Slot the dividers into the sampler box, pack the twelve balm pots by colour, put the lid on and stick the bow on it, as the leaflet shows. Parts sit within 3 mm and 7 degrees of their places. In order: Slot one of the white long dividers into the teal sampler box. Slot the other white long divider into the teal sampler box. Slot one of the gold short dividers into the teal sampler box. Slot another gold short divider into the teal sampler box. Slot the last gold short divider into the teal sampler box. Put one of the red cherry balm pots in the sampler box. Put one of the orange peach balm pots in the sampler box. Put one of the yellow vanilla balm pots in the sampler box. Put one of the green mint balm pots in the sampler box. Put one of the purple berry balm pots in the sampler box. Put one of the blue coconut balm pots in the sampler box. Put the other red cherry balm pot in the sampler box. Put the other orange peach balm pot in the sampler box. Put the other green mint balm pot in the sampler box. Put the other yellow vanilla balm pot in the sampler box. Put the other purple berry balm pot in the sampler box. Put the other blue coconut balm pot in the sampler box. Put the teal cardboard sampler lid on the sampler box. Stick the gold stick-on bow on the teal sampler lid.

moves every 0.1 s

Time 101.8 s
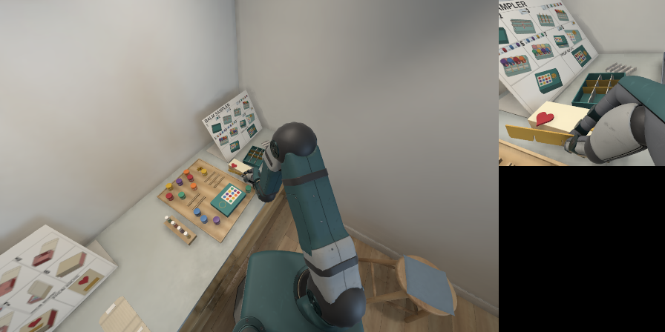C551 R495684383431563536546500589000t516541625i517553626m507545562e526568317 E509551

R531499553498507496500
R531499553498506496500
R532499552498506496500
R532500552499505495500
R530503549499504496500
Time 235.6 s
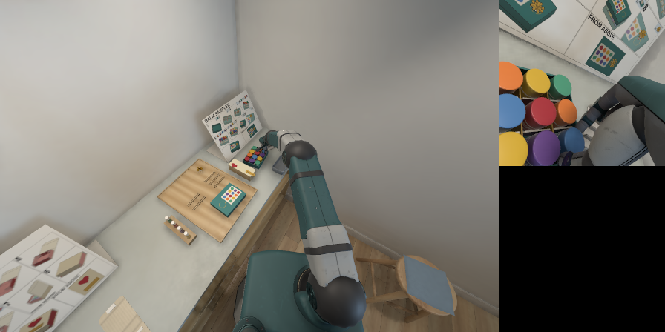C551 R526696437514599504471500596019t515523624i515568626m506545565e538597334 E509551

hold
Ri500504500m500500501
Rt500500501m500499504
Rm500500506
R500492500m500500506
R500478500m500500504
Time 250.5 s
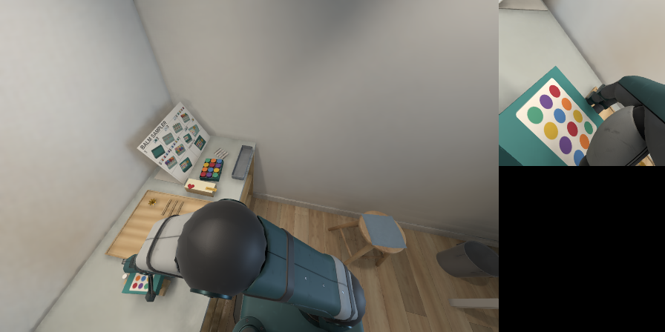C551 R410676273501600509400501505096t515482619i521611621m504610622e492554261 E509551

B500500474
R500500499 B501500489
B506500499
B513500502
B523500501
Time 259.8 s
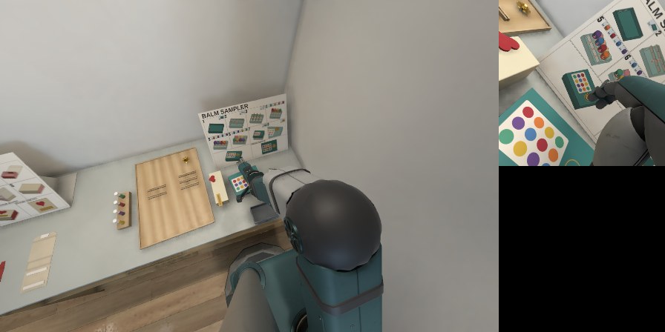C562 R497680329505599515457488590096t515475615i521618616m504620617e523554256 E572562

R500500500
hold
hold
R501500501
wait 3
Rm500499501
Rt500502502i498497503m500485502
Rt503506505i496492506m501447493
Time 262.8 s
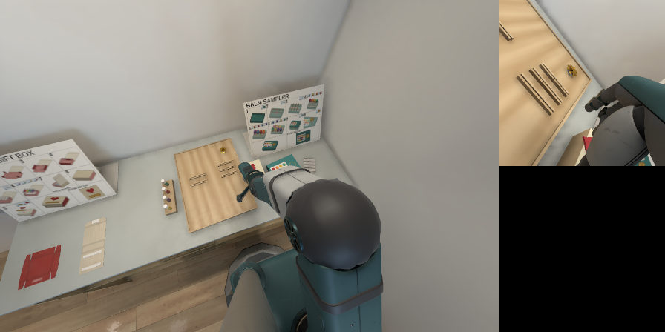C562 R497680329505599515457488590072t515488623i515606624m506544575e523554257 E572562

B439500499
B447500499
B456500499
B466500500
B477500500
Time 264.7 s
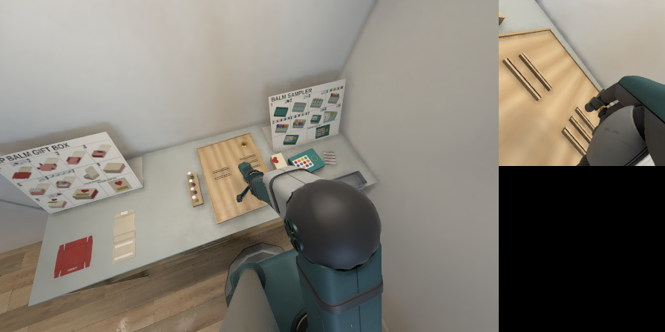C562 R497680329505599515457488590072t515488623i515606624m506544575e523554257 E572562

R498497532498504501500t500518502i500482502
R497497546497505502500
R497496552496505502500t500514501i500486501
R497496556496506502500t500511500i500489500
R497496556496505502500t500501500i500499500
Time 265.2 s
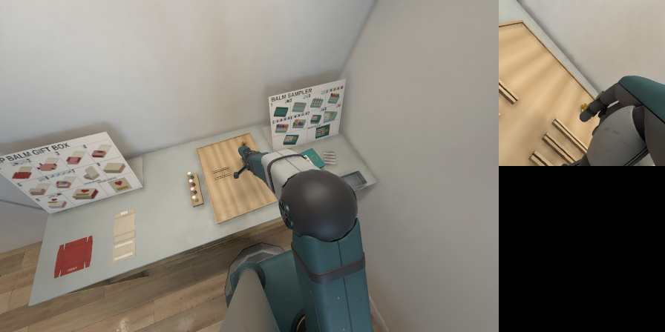C562 R496679351504600509465493594043t516507625i515585626m506544575e523562265 E572562

R497497555497505502500t500505500i500495500m500500499
R497496555497505502500i500496500
R497496556497505502500t500503500i500496500
R496498555497505502500t500503500i500497500
R497511546498504502500t500503500m500500501
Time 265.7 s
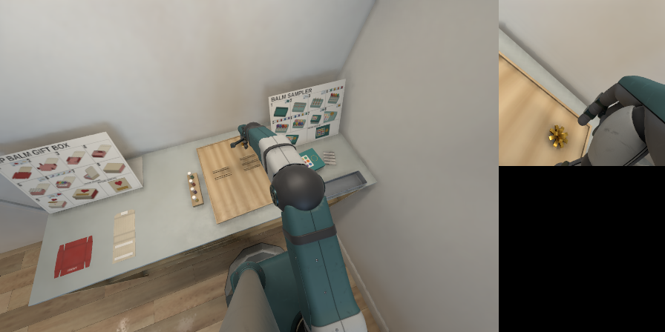C562 R494677379501600501474499597036t516511625i515580626m506544574e523582277 E572562

R498524534499503501500
R499531519t500502499i500495499m500499500
R499529507t500508499i500490499m500500497
R500518500t500501500i500501500m501500500
R500507499m500500501
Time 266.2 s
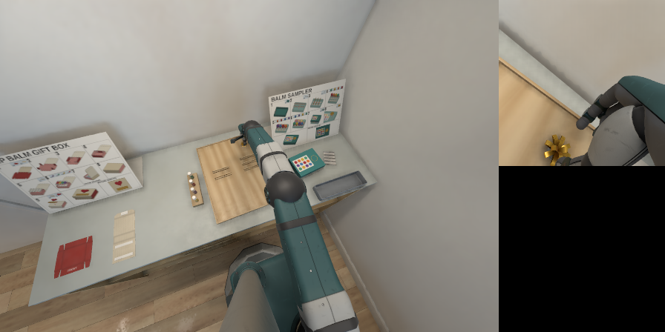C562 R493689388500600500477500597025t516518624i515573625m506544573e522602282 E572562

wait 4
R500499500
hold
hold
hold
R500509498
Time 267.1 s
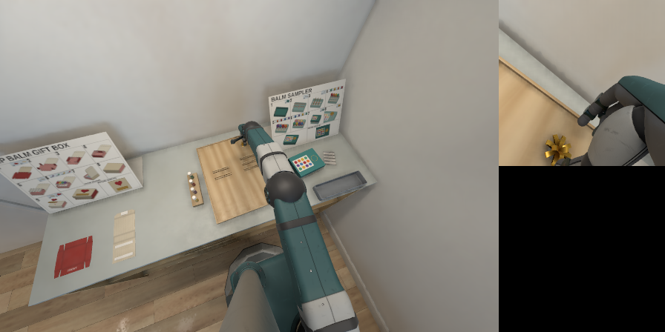C562 R493690388500600500477500597031t515515625i515579626m506543574e522602282 E572562

R500518497
R500520498
R500514500
R501508499
hold
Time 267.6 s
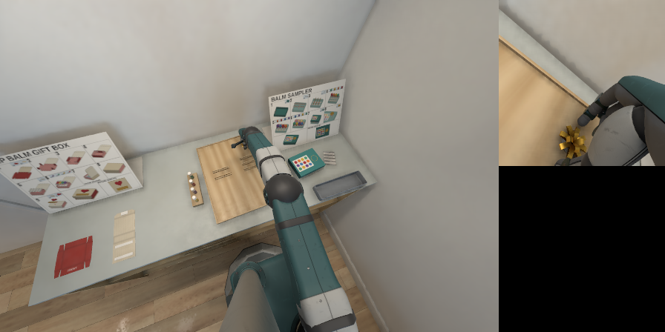C562 R493697388500600500477500597031t515515625i515579626m506543574e522606283 E572562

hold
Rt500506500i500495500
hold
Ri500495500
Rt500505500i500495500
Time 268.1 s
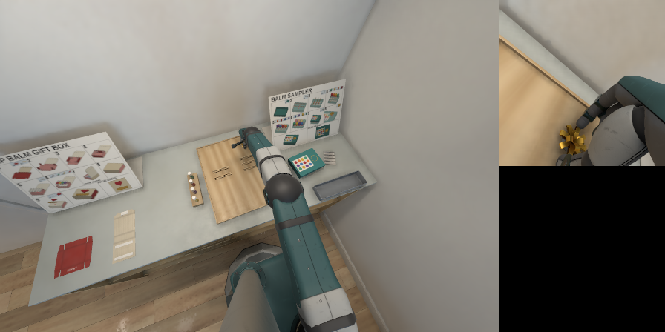C562 R493697388500600500477500597023t515521625i515574626m506543574e522606283 E572562

Rt500505500i500494500
R500500500
Rt500502499i500497499
Rt500506498i500494498m500500498
Rt500510498i501490498m500500497
Rt500511498i501489498
Rm500500497
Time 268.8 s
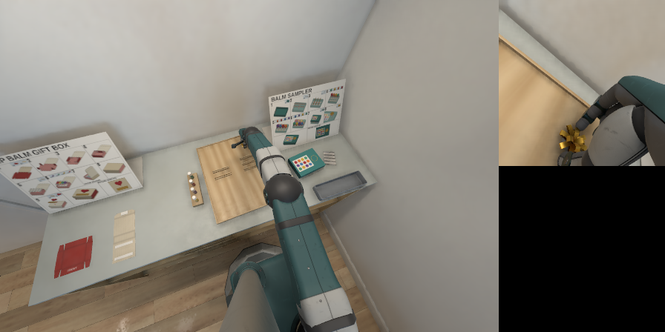C562 R493697388500600500477500597019t515524624i515571625m506543572e522606283 E572562

R500497500m500500497
R500484500m500500497
R500468499m500500497
R501456492
R501454483t501510498m500500497
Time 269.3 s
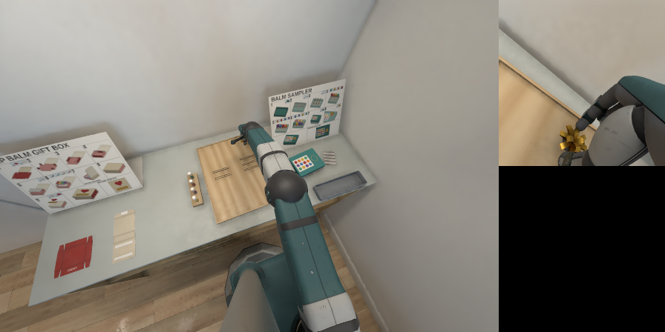C562 R493686387500600501477499597019t515524624i515571625m506544568e522597281 E572562

R502467466499499500500
R502484451m500500497
R503496443499498500500
R503499442
R503500441499498500500m500501498
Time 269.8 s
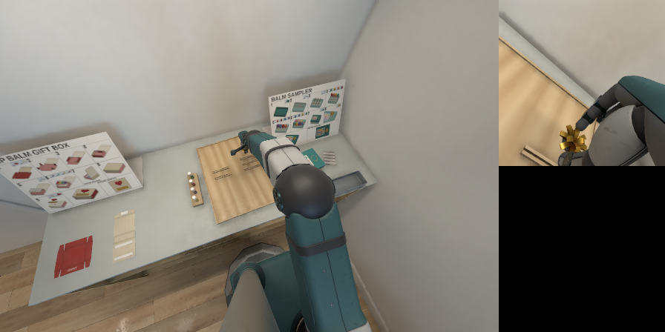C562 R495677364500600501475499597019t515524624i515571625m506544564e523570270 E572562

R503500440499497500500
R503501440499497499500
R502502443499497500500
R501508453499498500500
R501513465499498500500
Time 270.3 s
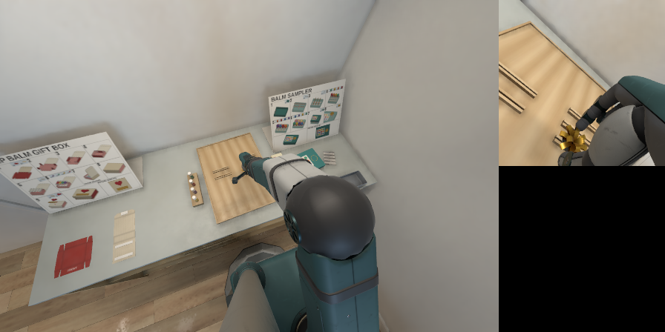C562 R496678336500600501471499596019t515524624i515571625m506545563e524555259 E572562

R501511481
R500505493
hold
hold
hold
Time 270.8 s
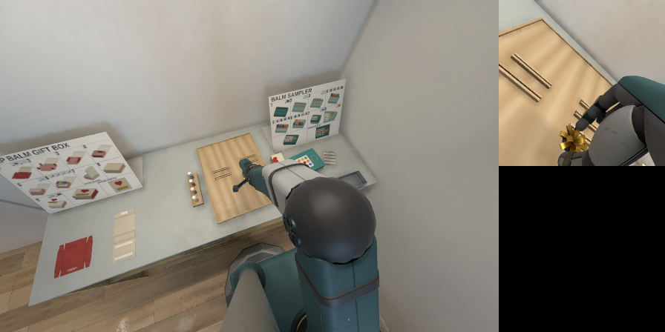C562 R496681331500600500470500595019t515524624i515571625m506545563e523555258 E572562

B505500500
B514500500
B526500500
B537500499
B546500499
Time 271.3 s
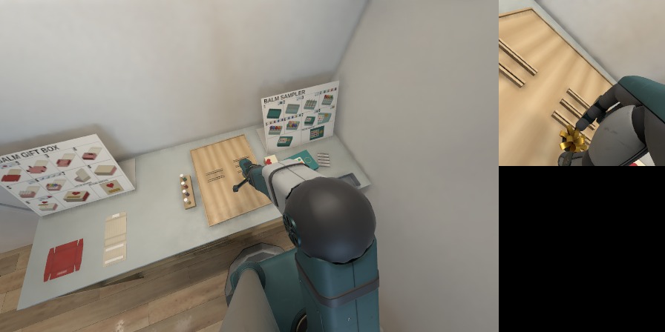C562 R496681331500600500470500595019t515524624i515571625m506545563e521555257 E572562

B554500499
B561500500
B567500500
B570500500
B572500499
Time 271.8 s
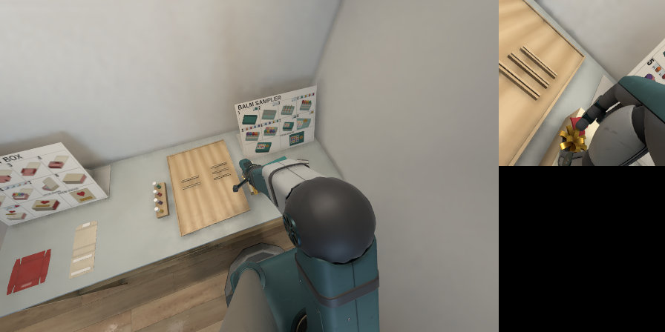C562 R496681331500600500470500595019t515524624i515571625m506545563e520555257 E572562

B572500499
B570500499
B566500499
B561500499
B554500500
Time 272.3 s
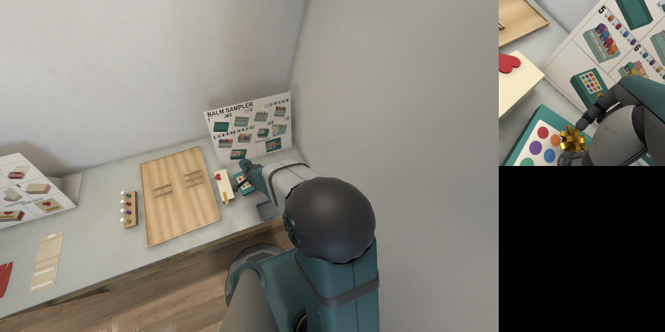C562 R496681331500600500470500595019t515524624i515571625m506545563e520555257 E572562

B546500500
B536500500
B526500500
B515500500
hold
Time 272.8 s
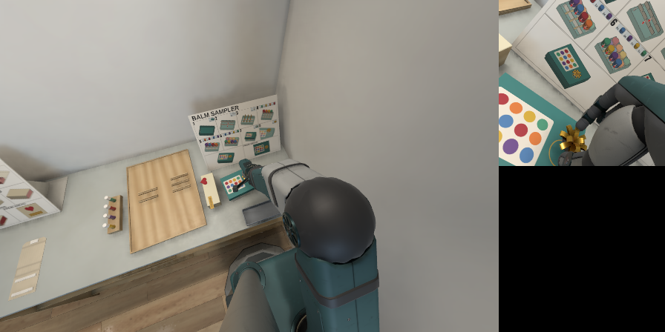C562 R496681331500600500470500595019t515524624i515571625m506545563e522555258 E571562

hold
hold
hold
hold
hold
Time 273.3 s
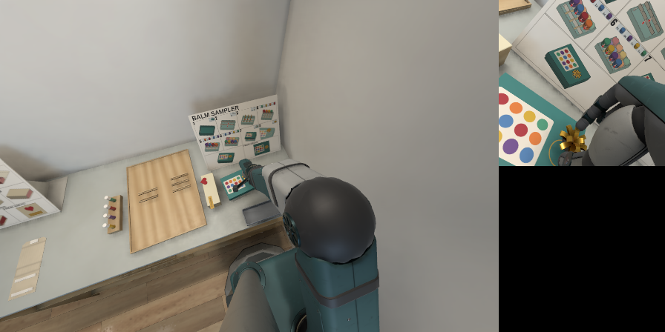C562 R496681331500600500470500595019t515524624i515571625m506545563e523555258 E572562

hold
hold
R503508501500500500500
R506516502500500499500
R505518502t502510498
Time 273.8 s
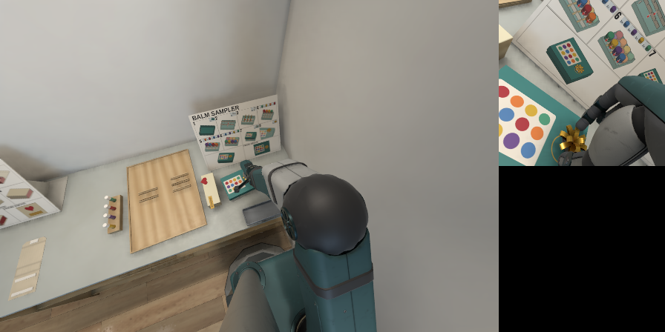C562 R498685331501600500470500595019t515524624i515571625m506545562e523557260 E572562

R503515501
R501510500
R500508500
hold
hold
hold
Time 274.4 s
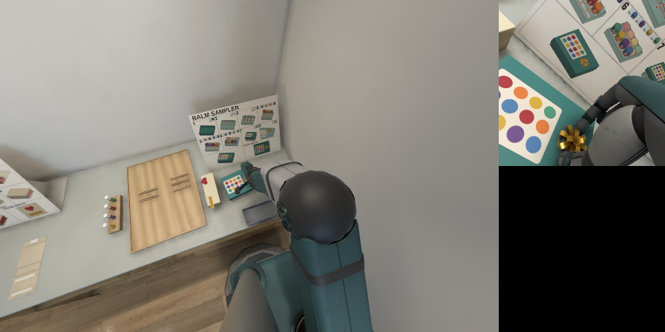C562 R498689332501600500470500595019t516523624i515570625m506545562e522560263 E572562

R500500500
R500499500t501508499i501493499
Rt500503500i500498500
Rt500499500i500501500
Rt500497500i500503500
Rt500495500i500505500
Rt500493500i500506500m500499505
Rt500495500i500504500m500498507
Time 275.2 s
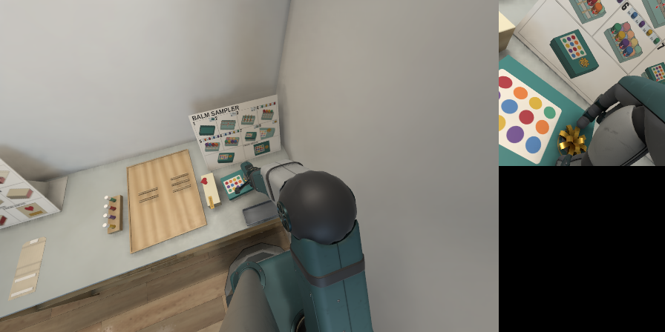C562 R498689332501600500470500595027t516518625i515576625m506544563e522560263 E572562

Rm500499509
Rm500500506
Rm500501505
R500498499
R500487500
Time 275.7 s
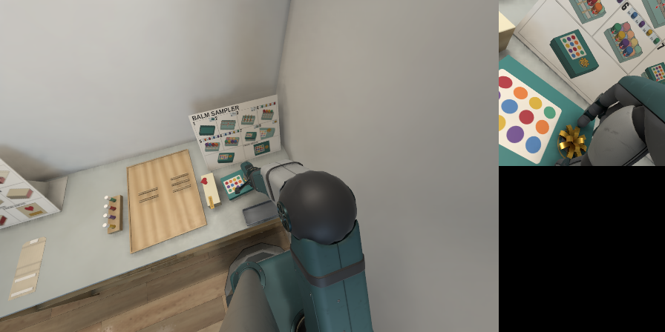C562 R498689331501600500470500595030t515515625i515578625m506543574e522560262 E572562

R500474500
R500461500
R500454499
R500459499
R500469500
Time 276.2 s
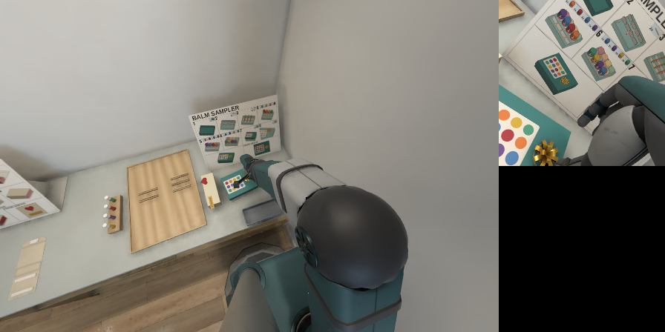C562 R498671331501600500470500595030t515515625i515578625m506544574e526549252 E572562

R500483500
hold
hold
hold
hold
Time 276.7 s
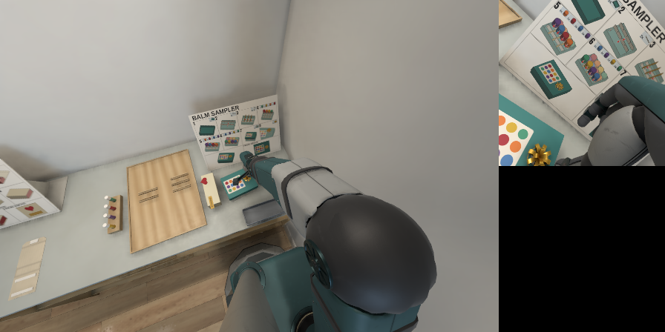C562 R498667331501600500470500595030t515515625i515578625m506544574e526547250 E572562

hold
hold
hold
hold
hold
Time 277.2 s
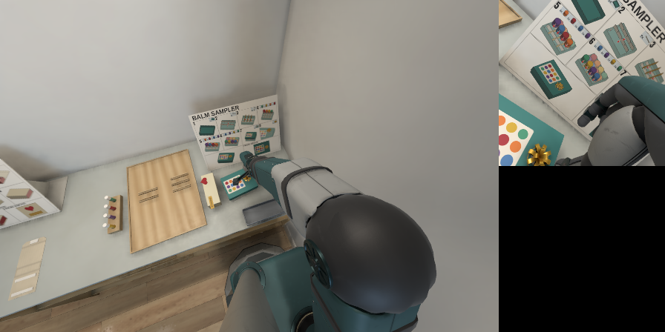C562 R498667331501600500470500595030t515515625i515578625m506544574e526547250 E572562

done
